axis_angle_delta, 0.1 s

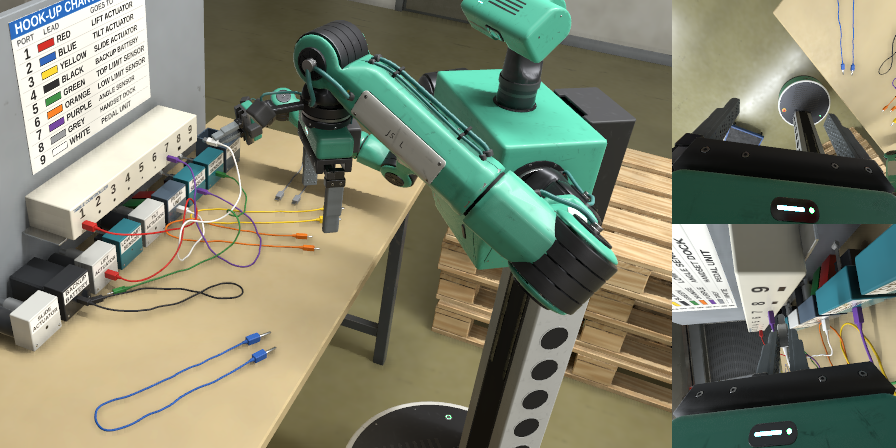R 522 -647 985, 90 34 -28, -19 -27 -94, 12. L 505 318 1404, 0 0 -100, 0 -100 0, 110. Base. Camera 752 1182 1968, -25 -79 -56, -96 25 8

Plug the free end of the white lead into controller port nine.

right position: 0.8 -0.3 -0.5; rotation: 0.79 -0.61 0.00 12.2; gripper: 0.0
left position: 0.0 0.0 0.0
base: 0.0 0.0 0.0
